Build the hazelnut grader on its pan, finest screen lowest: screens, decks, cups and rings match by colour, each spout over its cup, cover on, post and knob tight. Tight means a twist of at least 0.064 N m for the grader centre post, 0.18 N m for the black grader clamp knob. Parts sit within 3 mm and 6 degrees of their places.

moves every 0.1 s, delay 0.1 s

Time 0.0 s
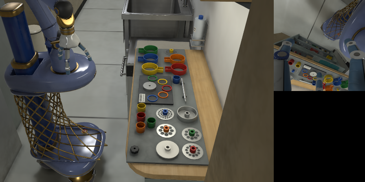C537 R426658513500600500507500600142t500418647i571541647m429541647e368583570

hold
B503499500
B512497502
B524493503
B534491504
B539489505
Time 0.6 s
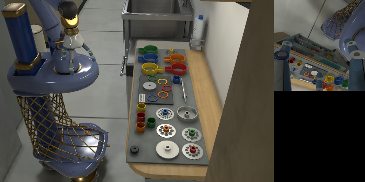C537 R435658510500600500506500600142t500418647i571541647m429541647e377583567

B541489506
B538489505
B531491504
B520494503
B509498501
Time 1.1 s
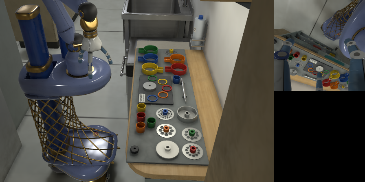C537 R453658506500600500504500600142t500418647i571541647m429541647e394583561

hold
hold
hold
hold
hold
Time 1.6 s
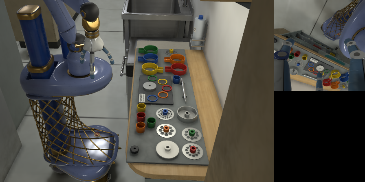C537 R453658506500600500504500600142t500418647i571541647m429541647e394583561

hold
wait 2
R502497498499501500500
R506492494496503501500e512496506
R513487489493506502500e524492511
R521483485491509503500e536490512
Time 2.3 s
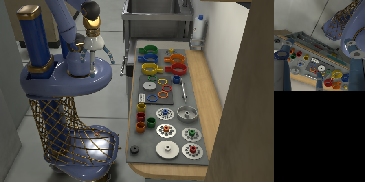C537 R455655503499600495509505599142t500418647i571541647m429541647e399581563

R530483480490511503500e547491510
R538488475490512503500e556493505
R545498471491512503500e563498496
R550511469493512503500e565504483
R551526466497511501500e561511470
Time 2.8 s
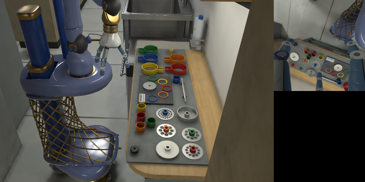C537 R475651490490598481528521594142t500418647i571541647m429541647e429579562

R549539465501511499500e554516459
R543547466505511496500e543521452
R536551469507511493500e531525450
R528548473508511492500e518525453
R521541478507510492500e509523458
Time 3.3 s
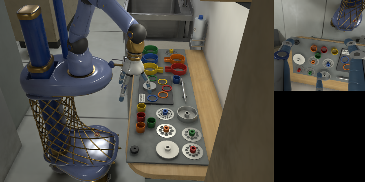C537 R496675474492599493548510587142t500418647i571541647m429541647e450591538

R515531483506508492500e502518467
R509520489504506494500e499512479
R504509495502503496500
hold
hold
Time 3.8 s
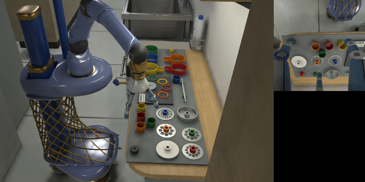C537 R501684469500600500556500583142t500418647i571541647m429541647e451597528

R500499500
hold
hold
R502507498t500503500i498499500m502499500
R504515496t500508500i493496500m507496500
R505523494t500512500i490494500m510494500
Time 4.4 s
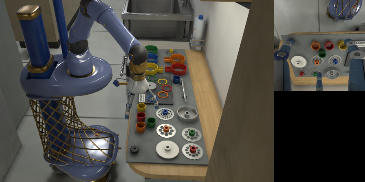C537 R502687468500600500556500583141t500421647i568539647m432539647e452598527

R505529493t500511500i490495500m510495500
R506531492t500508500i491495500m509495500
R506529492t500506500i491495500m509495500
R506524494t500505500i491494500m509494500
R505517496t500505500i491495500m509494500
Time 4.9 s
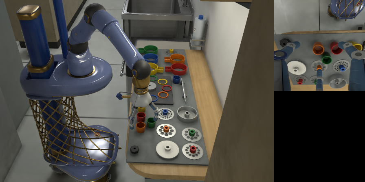C537 R505701464500600500556500583109t500435647i553531647m447531647e456605520

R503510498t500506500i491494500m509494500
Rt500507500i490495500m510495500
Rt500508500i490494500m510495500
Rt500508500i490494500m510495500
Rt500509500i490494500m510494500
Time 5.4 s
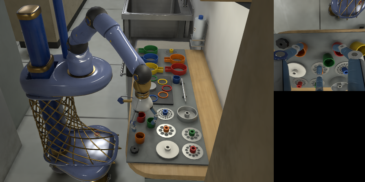C537 R505704463500600500556500583082t500446647i540523647m460523647e457607520

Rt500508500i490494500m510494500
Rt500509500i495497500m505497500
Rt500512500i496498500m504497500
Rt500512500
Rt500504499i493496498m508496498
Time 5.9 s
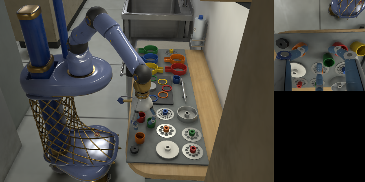C537 R505704463500600500556500583058t500461647i531518647m469518647e457607520

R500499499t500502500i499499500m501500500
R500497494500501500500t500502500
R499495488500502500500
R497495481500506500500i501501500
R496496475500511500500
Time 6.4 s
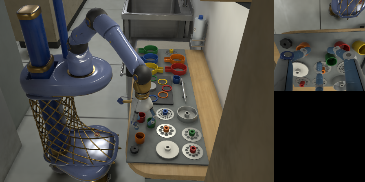C537 R505702459500600500559500581053t500465647i530517647m470517647e457609518

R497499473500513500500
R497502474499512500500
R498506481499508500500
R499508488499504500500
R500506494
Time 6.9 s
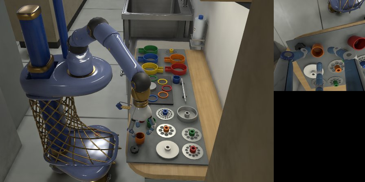C537 R504704448500600500572500570053t500465647i530517647m470517647e459617512

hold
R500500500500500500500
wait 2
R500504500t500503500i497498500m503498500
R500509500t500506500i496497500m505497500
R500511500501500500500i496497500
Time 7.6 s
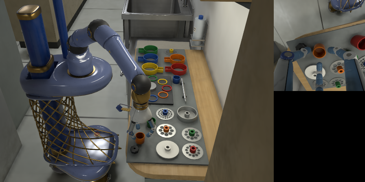C537 R504706447500600500572500569051t500467647i529517647m471517647e460618511

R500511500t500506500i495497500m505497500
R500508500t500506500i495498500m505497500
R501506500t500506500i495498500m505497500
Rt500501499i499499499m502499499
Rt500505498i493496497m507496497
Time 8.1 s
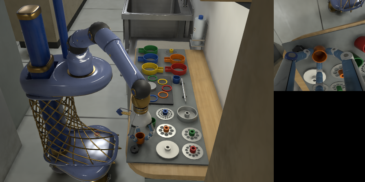C537 R504710447500600500572500569038t500474647i524514647m477514648e460620510

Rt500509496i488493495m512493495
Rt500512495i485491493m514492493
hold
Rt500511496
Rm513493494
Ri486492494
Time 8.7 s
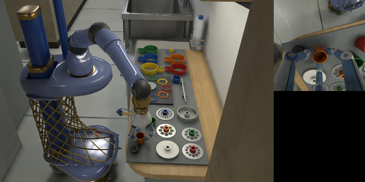C537 R504710447500600500572500569036t500474646i523513646m478513646e460620510

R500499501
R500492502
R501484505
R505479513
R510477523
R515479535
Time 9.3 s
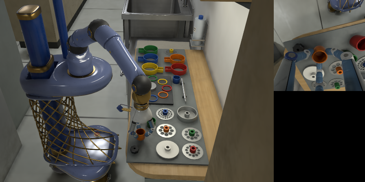C537 R505704451500600500572500570036t500474646i523513646m478513646e460614514

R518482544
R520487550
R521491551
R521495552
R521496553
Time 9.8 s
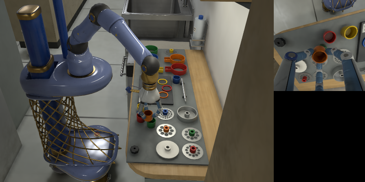C537 R515697474500600500572500569036t500474646i523513646m478513646e461602529

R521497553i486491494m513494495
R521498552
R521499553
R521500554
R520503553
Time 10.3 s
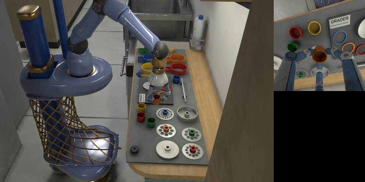C537 R526696502500600500572500569036t500474646i524513646m478513646e464597541

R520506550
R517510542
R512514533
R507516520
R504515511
